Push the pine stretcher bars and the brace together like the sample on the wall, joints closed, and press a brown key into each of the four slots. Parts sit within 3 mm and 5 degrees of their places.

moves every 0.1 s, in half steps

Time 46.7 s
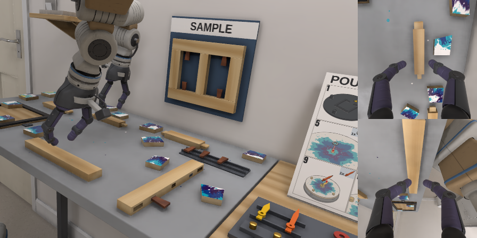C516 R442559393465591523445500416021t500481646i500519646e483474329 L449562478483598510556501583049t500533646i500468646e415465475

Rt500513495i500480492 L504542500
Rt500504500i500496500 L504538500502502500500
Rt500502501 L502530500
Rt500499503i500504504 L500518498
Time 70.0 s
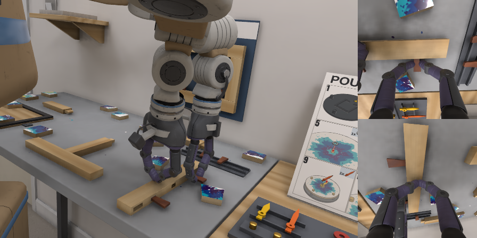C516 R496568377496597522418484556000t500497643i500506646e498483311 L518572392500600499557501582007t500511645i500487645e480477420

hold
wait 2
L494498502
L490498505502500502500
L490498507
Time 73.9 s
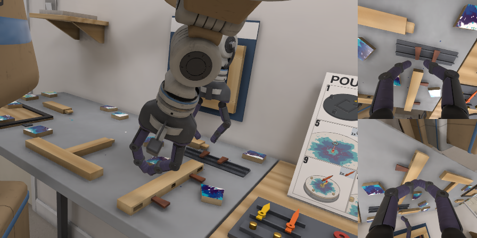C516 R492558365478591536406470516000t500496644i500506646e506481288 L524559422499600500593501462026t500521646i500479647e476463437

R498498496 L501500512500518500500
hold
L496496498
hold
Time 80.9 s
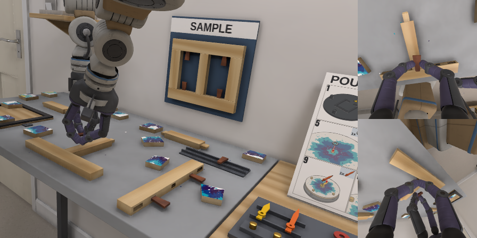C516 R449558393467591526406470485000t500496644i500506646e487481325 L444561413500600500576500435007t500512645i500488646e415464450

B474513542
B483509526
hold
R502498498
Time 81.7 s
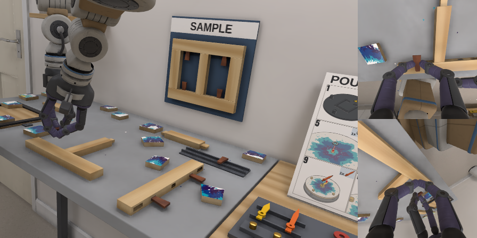C516 R437558398465591523407470477000t500496644i500506646e480481333 L430561417500600500581500441007t500512645i500488646e398464452

hold
hold
R498510500 L498512500
R496524502 L496526502500498500500
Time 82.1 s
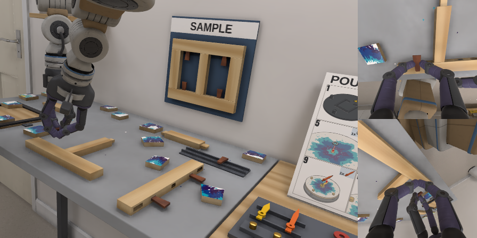C516 R437559398465591523408470476000t500496644i500506646e480481333 L430562417499600500581500441007t500512645i500488646e398464452

R494532504 L496534504
R494532504500502500500 L496536504500498498500
R498528502 L496530502500498498500
R498524498 L496524500
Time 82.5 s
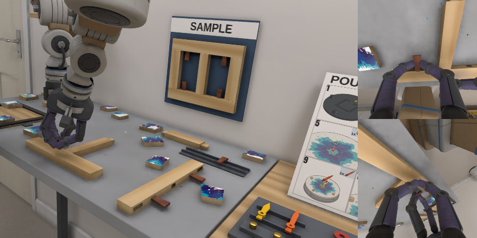C516 R436566399465591523408470477000t500496644i500506646e479486335 L430570418500600500582500443007t500512645i500488646e398470452

R498516498 L498516498
R498512498 L498510498
R500510498
R500512498i500459469
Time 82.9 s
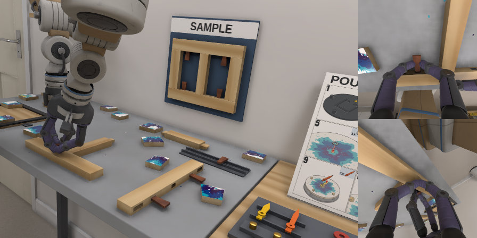C516 R436568399465591524407470477000t500498643i500507646e478487335 L430573418500600500582500443007t500512645i500488646e399472451

hold
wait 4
R496514496
R496518496 L498496500
Rt500524484 L498496496
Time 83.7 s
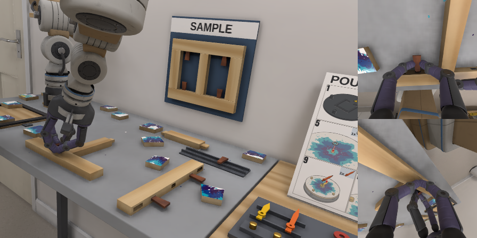C516 R437569399464590524408470477000t500499643i500508646e478487334 L430572418500600500582500443007t500512645i500488646e399472452

R496518496 L496496494
L494498494
L494498496
hold
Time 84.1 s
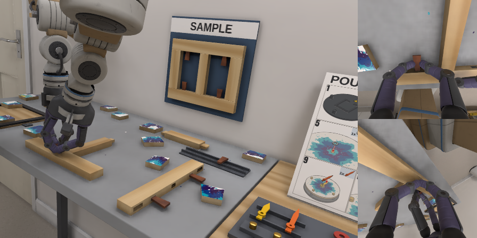C516 R437569399464590524408469477000t500499643i500508646e478487334 L429572417500600500582500443007t500512645i500488646e399472451

hold
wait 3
L496498496498498500500
L494498492
L491498491498500502500
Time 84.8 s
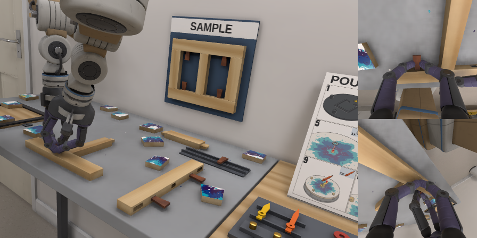C516 R437569399464590524408469477000t500499643i500508646e478487334 L428572417500600499583500444007t500512645i500488646e399472452

L492498493
L494500494
hold
L498498500
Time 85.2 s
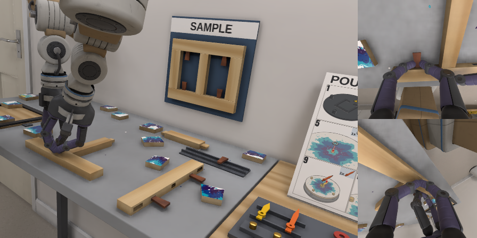C516 R437569399464590524408469477000t500499643i500508646e478487334 L428572416499600499582500443006t500512645i500489645e399472451

hold
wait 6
L498498502t500489495i500517492
Lt500501500i500501500
L500498504t500502500i500498500
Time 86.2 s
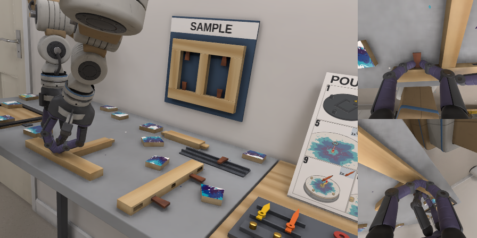C516 R437569399464590524408469477000t500499643i500508646e478487334 L428572416499600499582500443008t500513645i500489646e399472451

L500496504t500503500i500496500
L498482502t500510500i500489500
L496464500t500522500i500478500
L494438506500496500500t500518500i500482500
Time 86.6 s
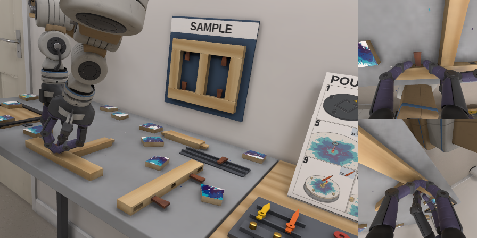C516 R437569399464590524408469477000t500499643i500508646e478487334 L428569416499600499582500443031t500525646i500478646e398470452

L489418519502490502500t500510500i500488500
L479428543504476506500
L468448570507462510500
L458474593509448511500e458478541
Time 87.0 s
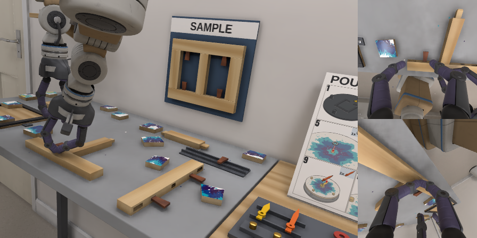C516 R437569399464590524408469477000t500499643i500508646e478488334 L424555425496600501591504458052t500535646i500466646e392460458

L451492607513442513500e460474535
L449498611515440511500e460480533
L447498614517438511500e458492535
L445498612519438509500e458498533
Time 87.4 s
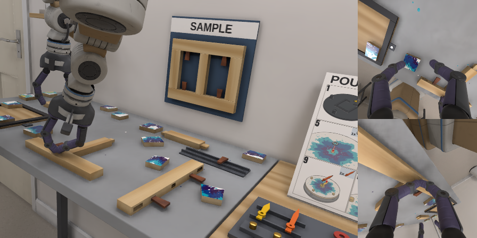C516 R437569400464590524408469477000t500499643i500508646e478487334 L413554449486599507599514502052t500535646i500466646e383456467

L447498612521440509500
L447500612522440507500e471496518
L449506611524440506500e479498513
L449512613526440504500e483510513
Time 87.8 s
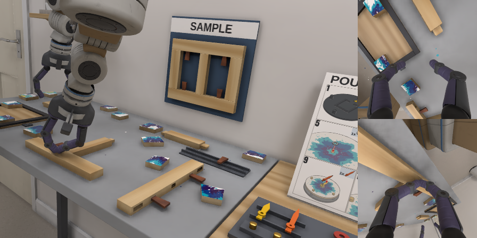C516 R437569400464590524408469477000t500499643i500508646e478487334 L402555473477596513587515546052t500535646i500466646e375456471

L447518614526442504500
L450522603526448502500
L456520593526452502500
L466514566520466501500
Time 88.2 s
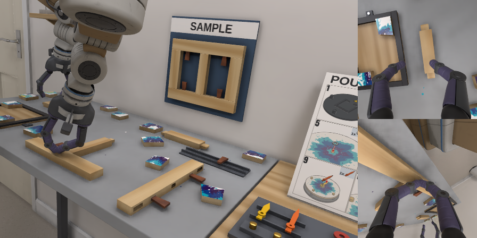C516 R437569400464590524408469477000t500499643i500508646e478487334 L393559494469593518564507576052t500535646i500466646e372462474

L480508539512480501500
L491504519508490499500
L498500504504498500500
hold
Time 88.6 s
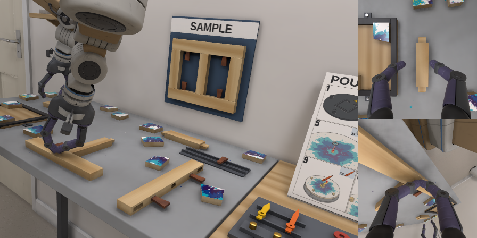C516 R437569400464590524408469477000t500499643i500508646e478487334 L389561502466592521553501585052t500535646i500466646e372464475

hold
hold
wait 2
L500498496
hold
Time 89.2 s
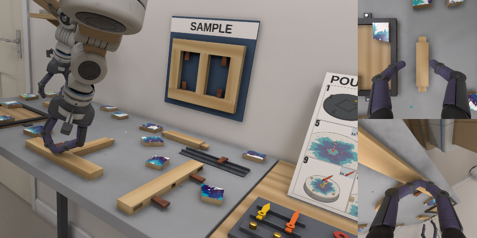C516 R437569400464590524408469477000t500499643i500508646e478487334 L389561502466591521553501585052t500535646i500466646e372464474

hold
hold
L502500500
L506504502500502500500
L510516503500504500500
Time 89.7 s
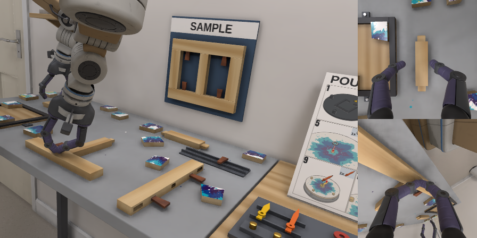C516 R437569400464590524408469477000t500499643i500508646e478487334 L390562502466591521554501584052t500535646i500466646e373465474

L514528505500504500500
L512538505500504500500
L508538503
L504530502
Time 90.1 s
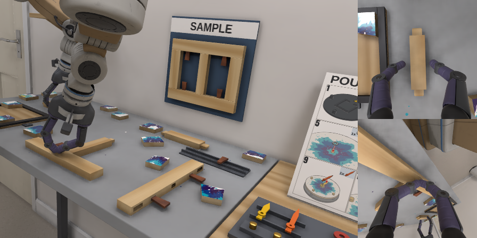C516 R437569400464590524408469477000t500499643i500508646e478487334 L392570503466591522556501583052t500535646i500466646e377471472

L500518500
L498508498
hold
hold
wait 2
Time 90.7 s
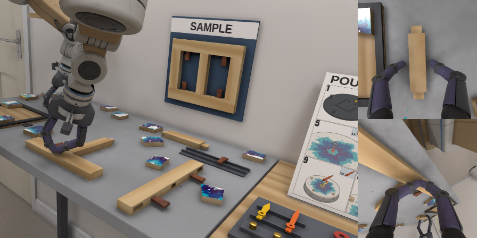C516 R437569400464590524408469477000t500499643i500508646e478487334 L393572504466591522556501583052t500535646i500466646e378473471

Lt500488500i500511500
hold
Lt500488500i500511500
Lt500495500i500510500
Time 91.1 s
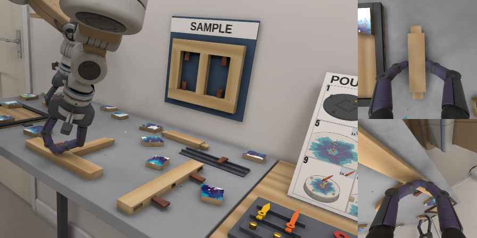C516 R437569400464590524408469477000t500499643i500508646e478487334 L393572504466591522556501583033t500524646i500474646e378473472

Lt500495498i500508498
Lt500483493i500525490
Lt500471486i500539479
Lt500469485i500542476
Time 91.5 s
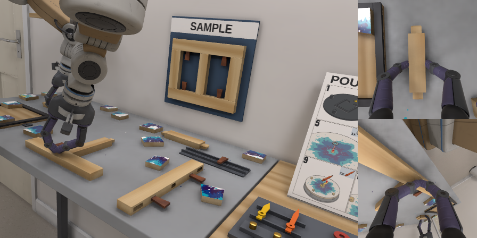C516 R437569400464590524408469477000t500499643i500508646e478487334 L393572504466591522556501583029t500522645i500477646e378473471

L500488498t500468485i500543476
L500474498t500469485
L502450494500498498500
L503426488500494498500
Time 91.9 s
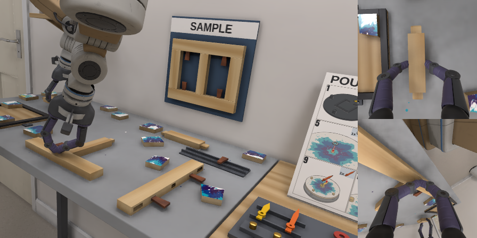C516 R437569400464590524408469477000t500499643i500508646e478487334 L393565503467592522555500583029t500522645i500476646e377469472

L512424471500482496500
L527440448499464492500
L541466427497448488500e527480480
L552486411495436488500e540486471
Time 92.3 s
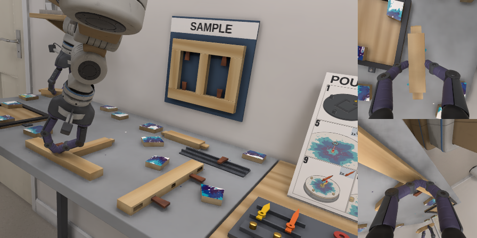C516 R437569400464590524408469477000t500499643i500508646e478487334 L400555491469594512529498596029t500522645i500476646e377461472

L558496400495430490500e544498469
L560498398496428492500e542506469
L560500398494426496500e542508469
L562502398494426498500e544516465
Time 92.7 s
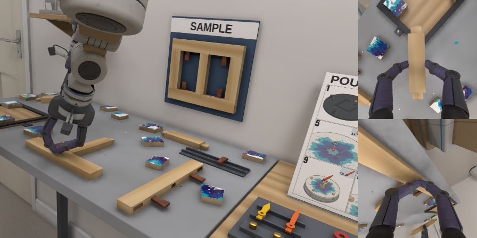C516 R437569400464590524408469477000t500499643i500508646e478487334 L412555470471596493477500597029t500522645i500476646e385461465

L558508400494428502500e542522463
L560516396492426504500e540530461
L554520402490432507500e534534464
L552522407491436509500e536538464
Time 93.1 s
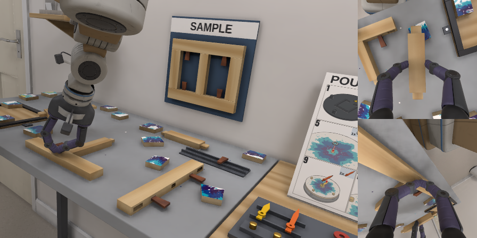C516 R437569400464590524408469477000t500499643i500508646e478487334 L425558448476594474432502573029t500522645i500476646e393466458

L541518425493448508500
L527512450495464508500
L514506473496480504500
L503502490
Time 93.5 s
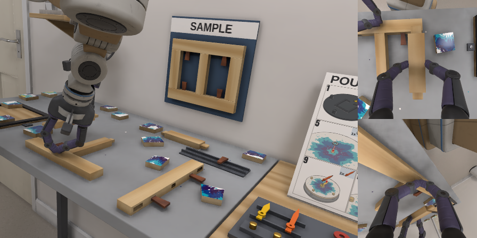C516 R437569400464590524408469477000t500499643i500508646e478487334 L431561439477591466417500556029t500522645i500476646e398472452

hold
hold
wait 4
L496496500
hold
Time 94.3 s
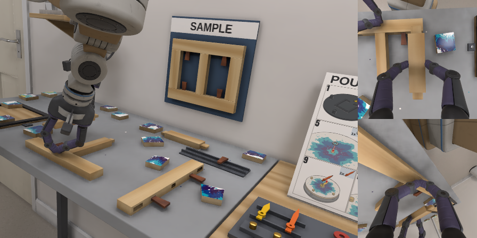C516 R437569400464590524408469477000t500499643i500508646e478487334 L430561439478591466417500556029t500522645i500476646e398472453

hold
L496498498
hold
L496500498
L496512500500498500500
L496526500t500470486i500544475
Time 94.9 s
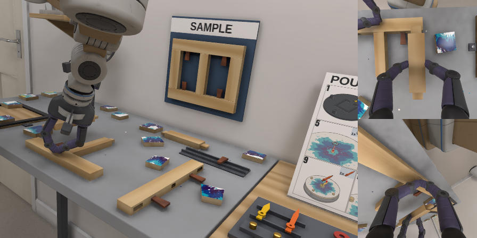C516 R437569400464590524408469477000t500499643i500508646e478487334 L430563439478591466417500555029t500522645i500477646e398473453

L496534500
L496534502
L496530502
L498524500
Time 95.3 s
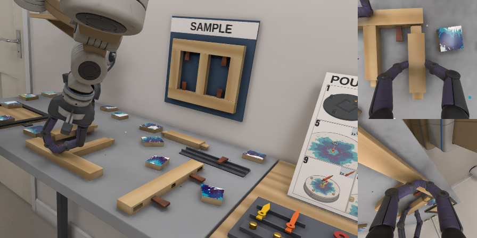C516 R437569400464590524408469477000t500499643i500508646e478487334 L430570440478591466417500555029t500522645i500477646e399478451

L498516498
L496508498502498500500
L496502498
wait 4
L496498498
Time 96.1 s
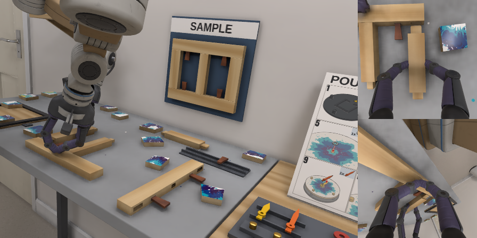C516 R437569400464590524408469477000t500499643i500508646e478487334 L430572440478592466416500554029t500522645i500477646e399480450

L494498496
L494498494
L491498491
L489498489
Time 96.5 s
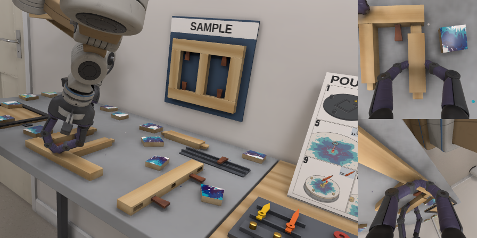C516 R437569400464590524408469477000t500499643i500508646e478487334 L429572439478592466416500554029t500522645i500477646e398480451

L489498489
L489498489
L491498489
L491500489
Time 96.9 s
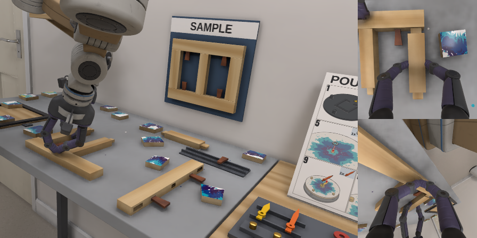C516 R437569400464590524408469477000t500499643i500508646e478487334 L428572437478592466416500554029t500522645i500477646e397479453

L489498489
L489498489
L489498489
L491498491
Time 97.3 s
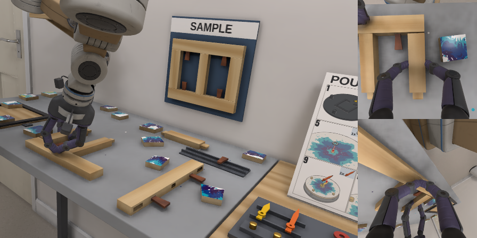C516 R437569400464590524408469477000t500499643i500508646e478487334 L427572434478592466416500554029t500522645i500477646e395479455

hold
hold
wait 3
R498498498500500500500
hold
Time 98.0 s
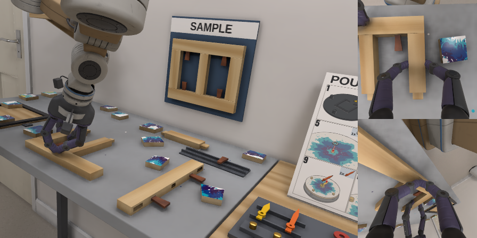C516 R437568400464590524408469477000t500498643i500507646e478487334 L426572434478592466416500554029t500522645i500477646e395479456

Ri500458468
R498500498
hold
R498498498
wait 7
L498498498t500473488i500541478
R498494498t500520487i500464475 L498496500t500487496i500520493
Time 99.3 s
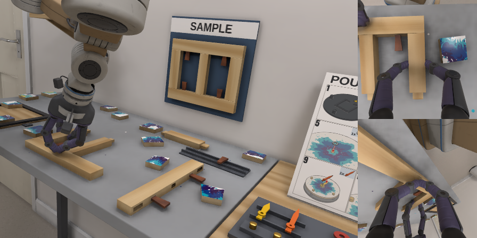C516 R436568400464590524408469477000t500498643i500507646e478487334 L426572434478592466416500554029t500522645i500477646e395479456

R498482496t500503497i500485491 L498482500t500501500i500500501
R498464496t500486502i500508500 L498464498t500502500i500498500
R501436492502498498500t500483502i500514501 L497436490500502496500t500504500i500496500
R509418481502492498500 L499418480498506494500t500509500i500491500e489440517
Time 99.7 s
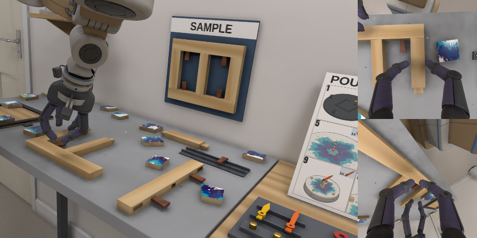C516 R437559399465590524408471476015t500483646i500515646e480483333 L427563433480592466417502555037t500526646i500473646e393475458

R526426462504480494500 L501428458493516486500t500509500
R544446441503468490500 L504450432490526477500i500494500
R559470420505458488500 L508474407490536467500
R566488410507450486500 L511492395490540463500
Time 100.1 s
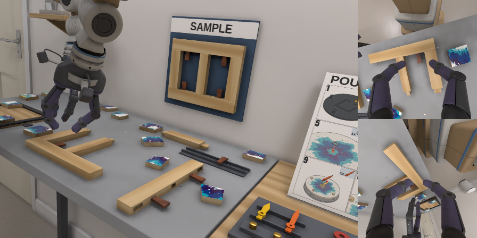C516 R447549385467592519414479453024t500479646i500520647e486473324 L429554418490593464432520571052t500534646i500466647e390468462

R572496403507446486500 L511504389489542461500
R572498403505448486500 L511510389491542458500e513520487
R572498403505448486500 L511512393493540458500e517520481
R570500403505446488500 L508512403496536464500e522524475
